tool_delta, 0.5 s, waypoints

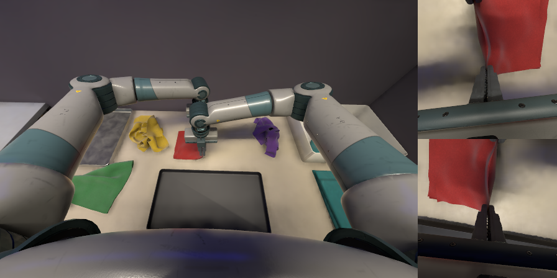R -31 630 352, 0 100 0, 100 0 2, 3. L -36 631 493, 0 100 -1, -100 0 -2, 3. Base. Camera 683, 0 83 56, 100 0 0

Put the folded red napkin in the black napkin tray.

R493380341499500505502 L506612341500500505499 B500500500
